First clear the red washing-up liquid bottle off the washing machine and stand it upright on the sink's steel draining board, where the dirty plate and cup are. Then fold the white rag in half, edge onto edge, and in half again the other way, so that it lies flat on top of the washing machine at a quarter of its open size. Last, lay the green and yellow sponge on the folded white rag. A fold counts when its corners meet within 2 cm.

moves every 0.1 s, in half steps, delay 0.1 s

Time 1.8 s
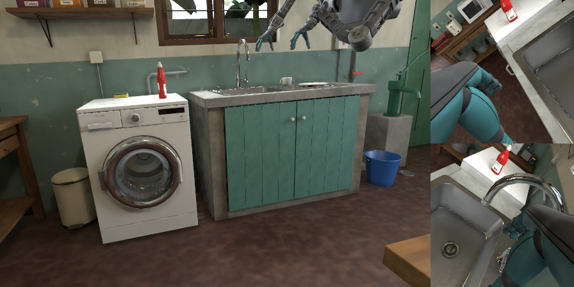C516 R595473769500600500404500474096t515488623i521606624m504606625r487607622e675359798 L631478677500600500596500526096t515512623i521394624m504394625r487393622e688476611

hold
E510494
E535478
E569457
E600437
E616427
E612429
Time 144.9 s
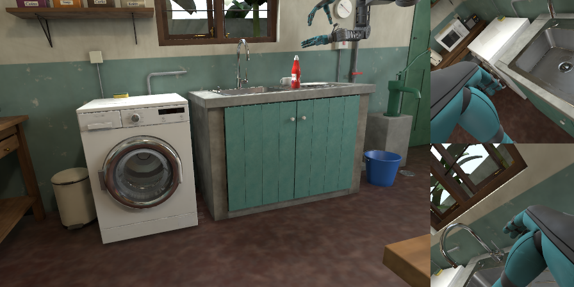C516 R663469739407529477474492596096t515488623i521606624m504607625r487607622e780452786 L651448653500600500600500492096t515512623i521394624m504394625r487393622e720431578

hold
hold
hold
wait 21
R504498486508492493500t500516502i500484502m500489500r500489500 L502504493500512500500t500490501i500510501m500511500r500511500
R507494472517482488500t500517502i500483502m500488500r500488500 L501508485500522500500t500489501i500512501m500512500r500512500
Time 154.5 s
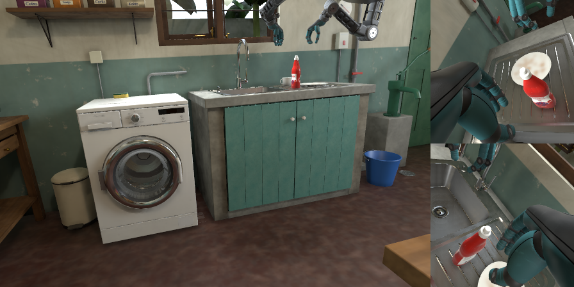C516 R660468718500600500432500574031t515524625i521569625m504570625r487570622e755459728 L602468720500600501427501432030t515476624i521431625m504431625r488430622e596406619

B520555501
B520558501
B521561501
B523562501
B524564501
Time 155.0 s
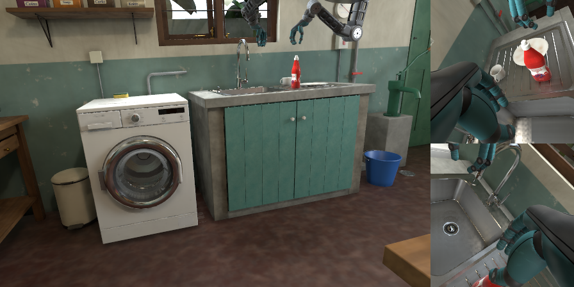C516 R629468709500600500432500573031t515524625i521569625m504570625r487570622e724459720 L571468712500600501427501432030t515476624i521431625m504431625r488430622e565406611

B524566501
B524568501
B525570501
B526571501
B527572501
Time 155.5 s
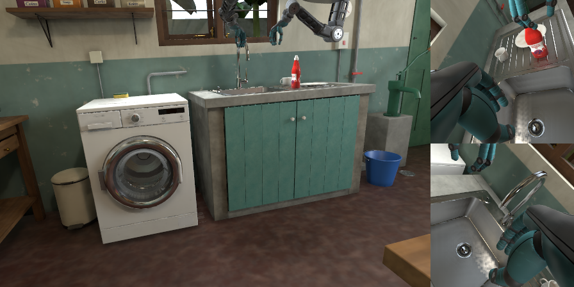C516 R592468700500600500432500573031t515524625i521569625m504570625r487570622e687459710 L535468702500600501427501431030t515476624i521431625m504431625r488430622e529406600

B527573501
B527574501
B527575501
B527575501
B528575501
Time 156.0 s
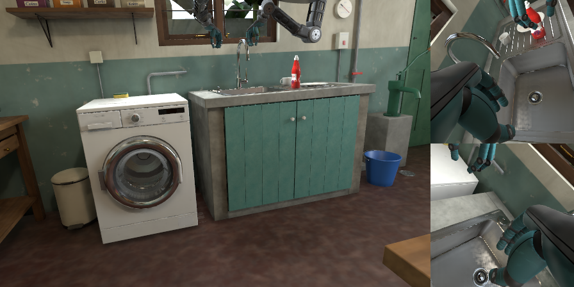C516 R553468689500600500432500573031t515524625i521569625m504570625r487570622e648459699 L495468690500600501427501431030t515476624i521431625m504431625r488430622e490406589

B528575501
B528576501
B528576501
B528575501
B527574501
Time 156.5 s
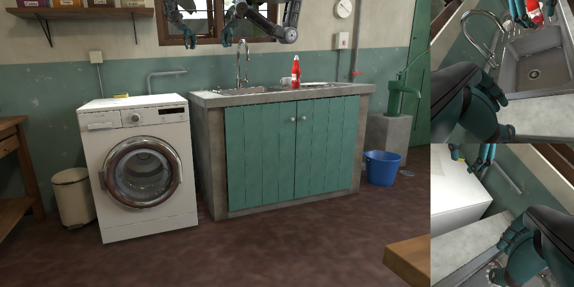C516 R512468678500600500431500573031t515524625i521569625m504570625r487570622e607459689 L455468679500600501428501431030t515476624i521431625m504431625r488430622e450406578

B527573501
B527572501
B527571501
B526570501
B526569502
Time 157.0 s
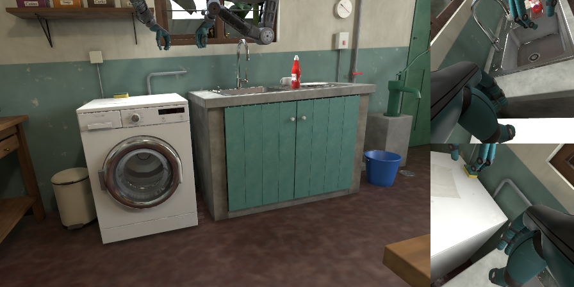C516 R474468667500600500431500572031t515524625i521569625m504570625r487570622e569459678 L416468668500600501428501431030t515476624i521431625m504431625r488430622e412406567

B525567501
B525565501
B524562501
B523560501
B522558501
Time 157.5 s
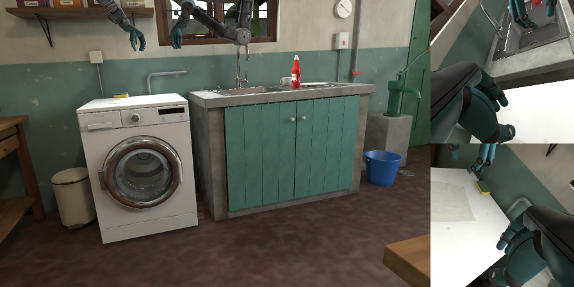C516 R440468658500600500431500572031t515524625i521569625m504570625r487570622e534459669 L382468659500600501428501430030t515476624i521431625m504431625r488430622e378406557

B521556501
B521554501
B520551501
B518548501
B517545500
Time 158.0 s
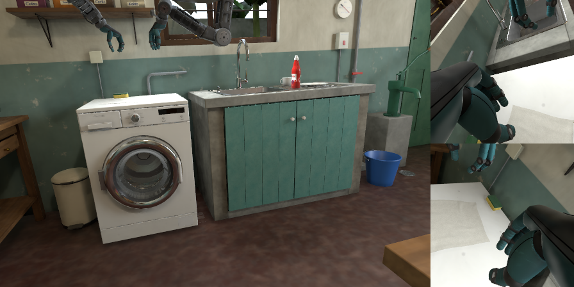C516 R411468650500600500430500572031t515524625i521569625m504570625r487570622e506459662 L353468651500600501428501430030t515476624i521431625m504431625r488430622e350406549

B517542500
B515539500
B513535501
B512532501
B511529501
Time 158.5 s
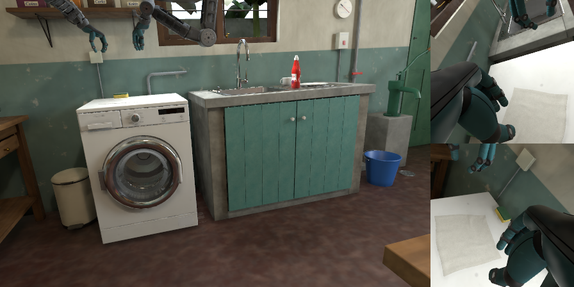C516 R391468644500600500430500572031t515524625i521569625m504570625r487570622e485459656 L333468645500600501429501430030t515476624i521431625m504431625r488430622e330406543

B510526500
B509522500
B507518500
hold
hold
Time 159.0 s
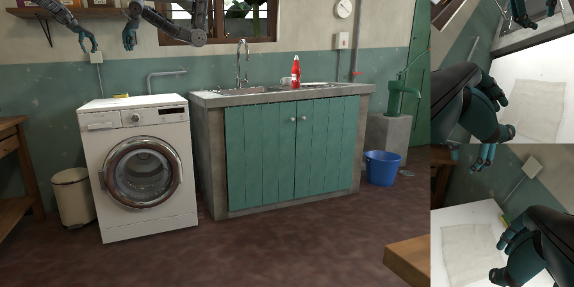C516 R380468641500600500430500572031t515524625i521569625m504570625r487570622e475459653 L322468642500600501429501430030t515476624i521431625m504431625r488430622e319406540

hold
hold
hold
hold
hold
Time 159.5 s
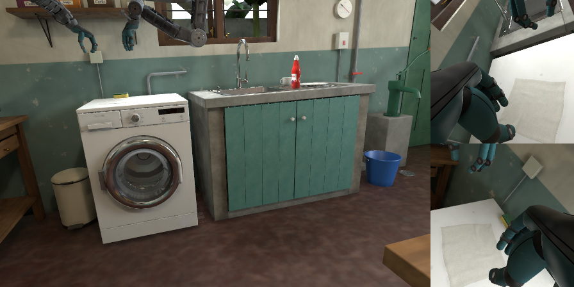C516 R381468641500600500430500572031t515524625i521569625m504570625r487570622e475459653 L323468642500600501429501430030t515476624i521431625m504431625r488430622e319406540

E511500
E537500
E572500
E602500
E619500
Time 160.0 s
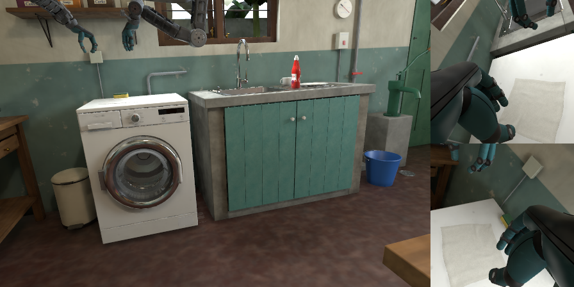C516 R381468641500600500430500572031t515524625i521569625m504570625r487570622e475459653 L323468642500600501429501430030t515476624i521431625m504431625r488430622e319406540

E617500
E596500
E561500
hold
hold
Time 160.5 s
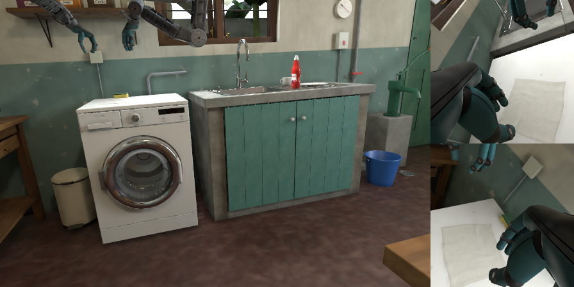C516 R381468641500600500430500572031t515524625i521569625m504570625r487570622e475459653 L323468642500600501429501430030t515476624i521431625m504431625r488430622e319406540

hold
hold
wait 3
R500506500e500506500 L500506500e500506500
R500516500e500516500 L500516500e500516500
R500530500e500530500 L500530500e500530500
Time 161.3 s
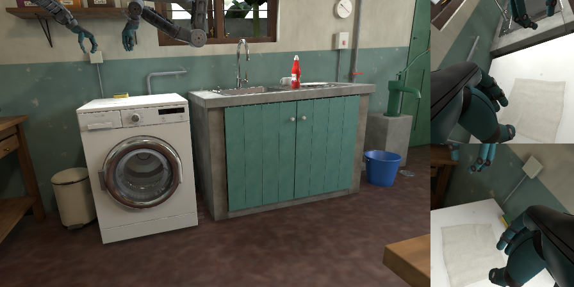C516 R380469641500600500430500572031t515524625i521569625m504570625r487570622e475460653 L323469642500600501429501430030t515476624i521431625m504431625r488430622e319408540

R500540500e500540500 L500540500e500540500
R500550500e503546501 L500550500e501548502
R500556500e505546502 L500556500e503550501
R500552500e504544500 L500552500e501548502
R500544500e502544499 L502544499e500544500
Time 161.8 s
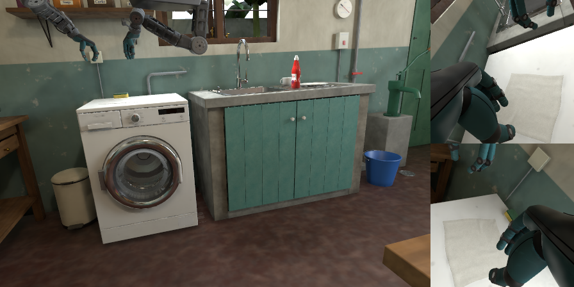C516 R381482641500600500430500572031t515524625i521569625m504570625r487570622e476471654 L323482642500600501429501430030t515476624i521431625m504431625r488430622e320420541

R500542500e500544500 L500542500e500542500
R500544500e500544500 L500544500e500544500
R500544500e500544500 L500544500e500544500
R500542500e500544500 L500542500e500542500
R500540500e500544500 L500542500e500542500
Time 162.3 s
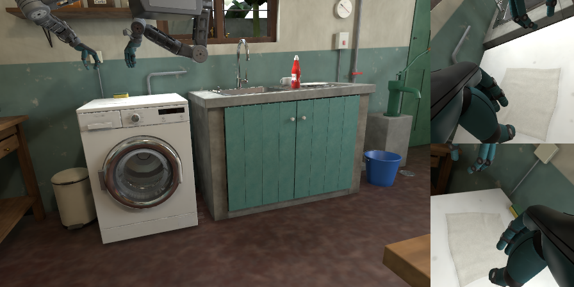C516 R380493641500600500430500572031t515524625i521569625m504570625r487570622e476482654 L323493642500600501429501430030t515476624i521431625m504431625r488430622e320431541

R500542500e500544500 L500542500e500544500
R500544500e500544500 L500544500e500546500
R500544500e500544500 L500542500e500544500
R500544500e500544500 L500544500e500544500
R500544500e500544500 L500544500e500542500
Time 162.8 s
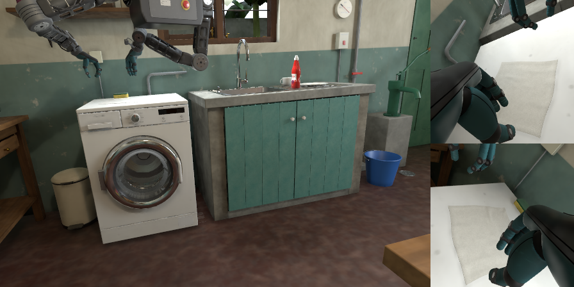C516 R380504641500600500430500572031t515524625i521569625m504570625r487570622e476494653 L323504642500600501429501430030t515476624i521431625m504431625r488430622e320442541

R500544500e500544500 L500544500e500542500
R500538500e498544501 L500538500e499540498
R500528500e493542499 L500528500e497536499
R500514500 L500516500
L500504500
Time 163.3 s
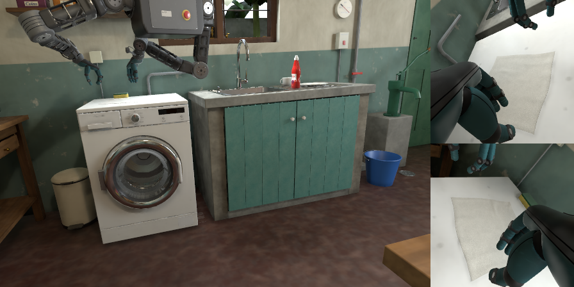C516 R381513641500600500430500572031t515524625i521569625m504570625r487570622e475504653 L323513642500600501429501430030t515476624i521431625m504431625r488430622e319452540

hold
hold
L500502500
hold
R497512504 L505512504
R491530514 L516530512
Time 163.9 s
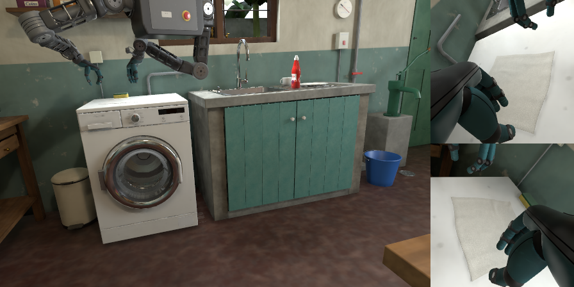C516 R380513641500600500430500572031t515524625i521569625m504570625r487570622e475504654 L323513642500600501429501430030t515476624i521431625m504431625r488430622e320452541

R490546519 L524544519500502500500
R490550519500502500500 L527548520
R492550515 L522550515
R492550511 L515550510
R493550508 L509550509498502501500
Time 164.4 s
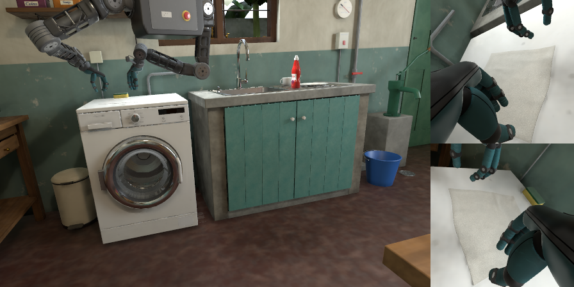C516 R378525645500600500431500572031t515524625i521569625m504570625r487570622e478504655 L328525646500600501428501431030t515476624i521431625m504431625r488430622e322461545

R497550506500502500500 L505550509
R498550505e508502507 L504550507
R499550503 L501552502
R498538501 L500540500
R500520500 L499520498
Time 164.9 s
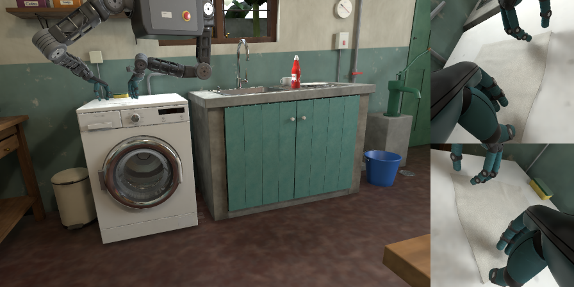C516 R377538647500600500432500573031t515524625i521569625m504570625r487570622e481504656 L329538647500600500427500431030t515476624i521431625m504431625r488430622e325468548

hold
hold
hold
R500504500 L500504500
R498508501 L500506500
R498510501 L498510501
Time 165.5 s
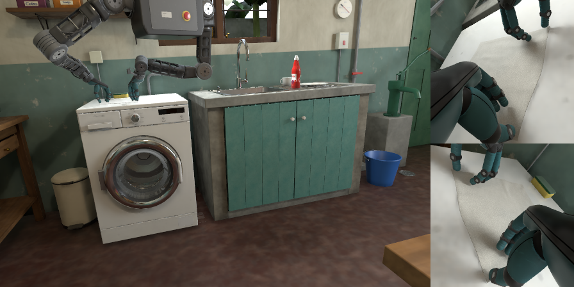C516 R377539647500600500432500573031t515524625i521569625m504570625r487570622e481504656 L329539647500600500427500431030t515476624i521431625m504431625r488430622e325469548

R499510503 L498508501
L498506501
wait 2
Rt500501499
hold
R503506501t500502499 L500504500498500501500
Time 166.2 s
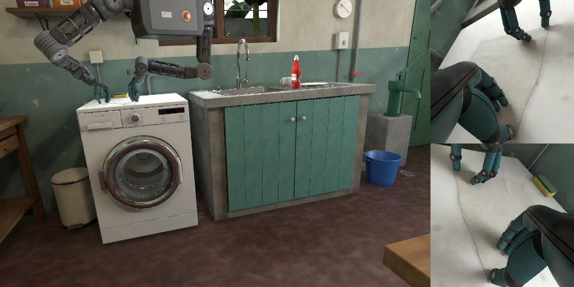C516 R377540647500600500432500573030t515524624i521569625m504569625r487570622e481504656 L329540647500600500427500431030t515476624i521431625m504431625r488430622e326469549

R503506501499500498500t500501500 L500504500497500504500
Rt500502500i500499500m500499500r500494500 L500504500497500504500
Rt501506500i500497500m500498500 Lm500499500
Rt501510498i500495499m500497499
Rt500507498 Li500499501
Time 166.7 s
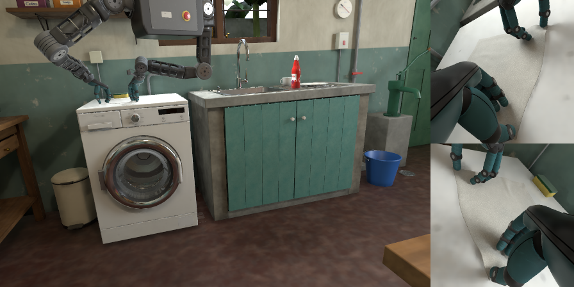C516 R377540647500600499431501573022t516530623i521567625m504568625r487565622e481504656 L329540648498600499427498431030t515476624i521431625m504431625r488430622e325469549

Rt500502500i500497500m500498500r500498500
Rt500501500i500497500m500498500 Lt500495500i500504500m500504500r500505500
Rt500502500i500496500 Li500506500
Rt500504499i500495499m500498500r500498500 Lt500495500m500505500r500505500
Rm500498500 Lt500495500i500507500m500504500r500505500
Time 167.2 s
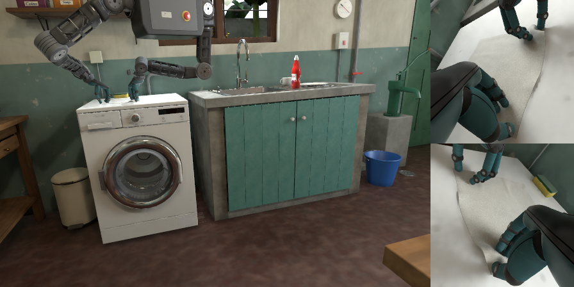C516 R377540647500600500432500573015t516535622i521565625m504565624r487562622e481504656 L329540648498600499427498431022t515471624i522434626m504435625r488435622e325469549

Rt500503500m500498500r500498500 Lt500496500i499503499m500504500r500505500
Rt500502500i500496499m500498500 Lt500495500m500505500r500505500
Ri499495499r500498500 Lt500495500m500505500r500506500
Rt500502500m500498500 Lt500495500m500505500r500506500
Ri499495499 Lt500495500i500501500m500505500r500506500
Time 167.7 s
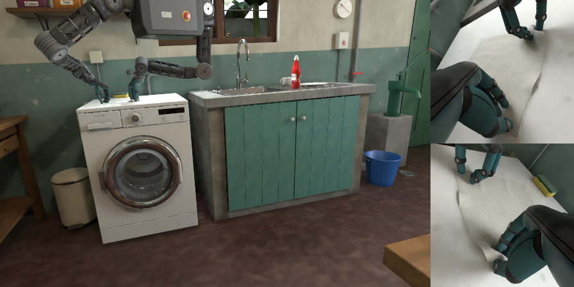C516 R376540647500600499431500573010t516538622i521563625m504562624r487559622e481504656 L329540648499600499427498431011t515464625i521434626m504442625r488444622e325469549

Ri500495499r500499500 Lt500495500m500505500r500506500
Rt500502500i500494499m500499500r500498500 Lt500495500m500505500r500506500
Rm500498500 Lt500495500m500505500r500506500
Ri500494499r500498500 Lt500494500m500505500
Rt500502499m500498500 Lm500505500
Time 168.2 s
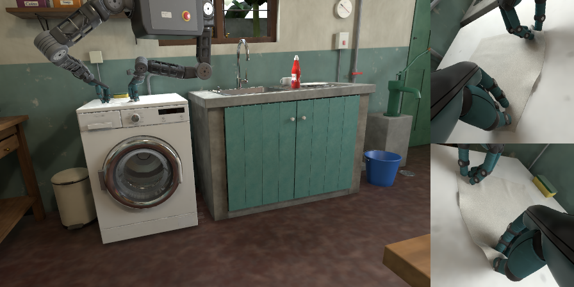C516 R376540647500600499431500573005t516540622i521562625m504559624r487557622e481504656 L329540648499600499427498431001t515457625i521433626m504450626r487452622e325469549

Ri499494499r500498500 L498502496500500500500t500513500i500501500m500482502r499481500
Rm500498500 L498496496503500496500t500521498i500497499m500481500r500478500
Ri499495499 L499494498504500495500t500527496i499496499m500481499
Rt500501500 L499496498506500494500t500514498m500488498r501491499
Rr500499500 L499498498504500495500t499503500m500496499
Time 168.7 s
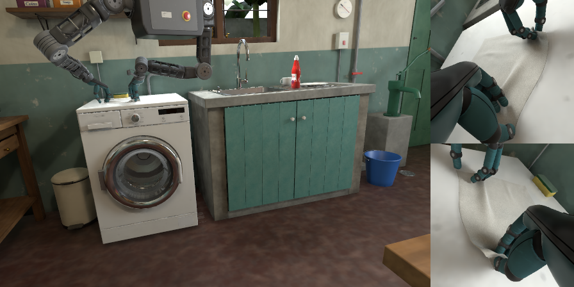C516 R377540647500600499432501573000t516541622i520556624m504557624r487555622e481504656 L329539648501600502427502431036t516480623i521430625m504429625r487431622e326469548

Rt500502500i500498499 L499500498503500496500t500497502m500501500
Rm500499500 Lt500497501i501500500
R502504499
Rr500499500 Lt500499500
Ri500497500
hold
Rt500503499m500499500
Ri500497499r500499500 L502500499
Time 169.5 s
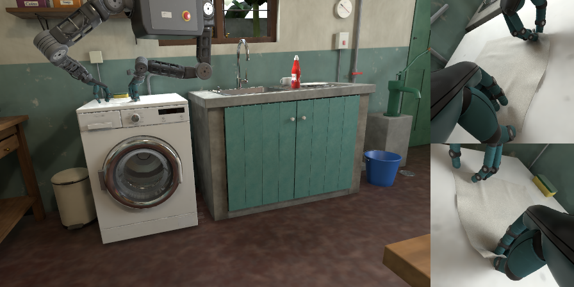C516 R377540647500600499432501573000t516541622i521556625m504556624r487553622e481504656 L329539647503600503427504431032t515477624i521429625m504430625r488429621e326469548

L504500498
Rm500499500
hold
hold
Rt500504499 L512502496
L520504494
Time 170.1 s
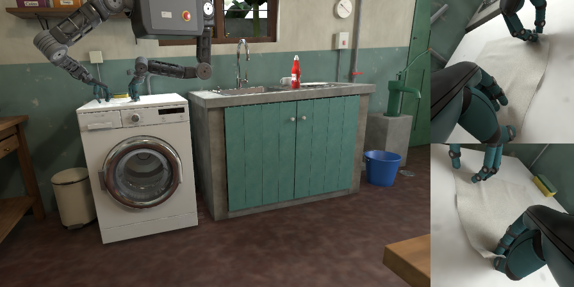C516 R377540647500600499432501573000t516541622i521555624m504556624r487553622e481504656 L330539647503600503427504431032t515477624i521429625m504430625r488429621e326469547

L518504495
L509504500
Ri500496499m500499500 L503506501
L502508499
hold
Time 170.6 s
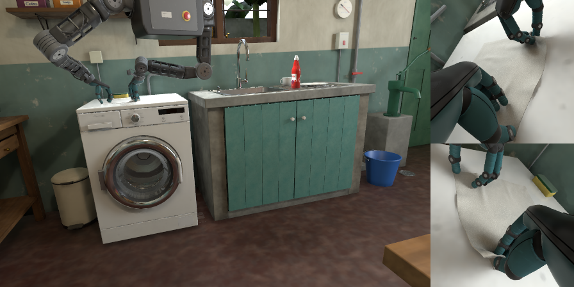C516 R377540647500600499432501573000t516541623i521555625m504556625r487553622e481504656 L332540647503600503427504431032t516477624i521429625m504430625r488429621e326469547

Rr500499500 L502506499
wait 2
L502506499498500501500
Rm500499500 L502506499496500502500t499500501
hold
Rt500505499
